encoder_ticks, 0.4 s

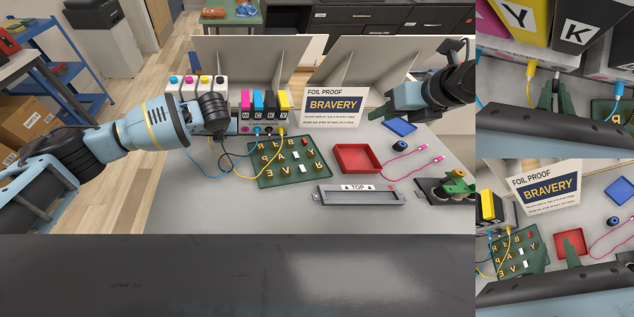R joints 123 75 -94 121 76 -75 48, 491 -367 204, 50 0 -86, 0 -100 0, 32. L joints 89 20 -80 92 45 -84 71, 576 58 40, 47 0 -88, 0 -100 0, 13. Torso joints 464. Base. Head 0 54. Camera 150 0 492, 58 0 -81, 0 -100 0
3445,2905,979,3426,2912,1193,2593,32,3063,2275,1132,3098,2561,1095,2855,13,464,0,0,2048,2048,2666

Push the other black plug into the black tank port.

3445,2905,979,3426,2912,1193,2593,32,3066,2268,1135,3080,2563,1101,2844,0,464,0,0,2048,2048,2665
